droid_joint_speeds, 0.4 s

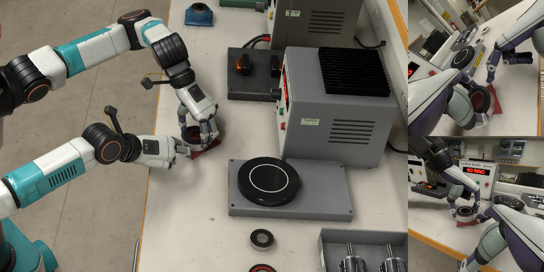R joints 115 0 -85 85 -91 40 -130, 508 319 27, -31 47 -83, 67 72 16, 93, tips 15 -10 122, 24 104 119, 6 105 123, -9 31 78, -18 32 70. L joints -1 93 44 116 84 -80 33, 517 412 36, 0 0 -100, -100 -9 0, 56, tips 15 -12 123, 23 -83 123, 6 -82 123, -8 -29 64, -17 -31 57. Torso joints 135. Camera 1336 -419 1075, -51 54 -67, 69 72 5

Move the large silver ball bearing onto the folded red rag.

[0.00, 0.00, 0.00, 0.00, 0.00, 0.00, 0.00, 0.00, 0.000, 0.000, 0.000, 0.000, 0.000, 0.000, 0.000, 0.000, 0.000, 0.000, 0.000, 0.000, 0.000, 0.000, 0.000, -0.02, -0.01, -0.03, 0.04, -0.04, 0.04, 0.04, 0.56, 0.000, 0.000, 0.000, 0.000, 0.000, 0.000, 0.000, 0.000, 0.000, 0.000, 0.000, 0.000, 0.000, 0.000, 0.000, 0.000]
